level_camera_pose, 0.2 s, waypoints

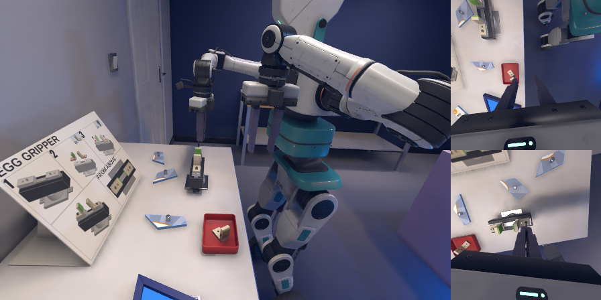R -72 340 812, 0 100 1, 28 0 96, 4. L 114 240 538, 0 100 0, 98 0 18, 44. Base. Camera 517, 3 43 90, 100 -8 0
R482585453500600501528500596004 L529560384500600500598500518044 B500500500

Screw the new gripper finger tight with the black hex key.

R482585452499600500568501573000
